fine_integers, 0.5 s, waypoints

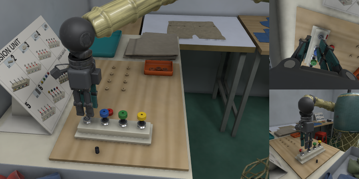R 767 373 939, 0 0 -100, 30 -95 0, 30. Base. Camera 374 843 1426, 36 -73 -58, -90 -44 0
76715,37309,93934,-31032,-4799,-61,3006,0,0,0

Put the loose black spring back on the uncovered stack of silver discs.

70981,42160,86460,-31039,-4825,-15,3006,21,3,-2
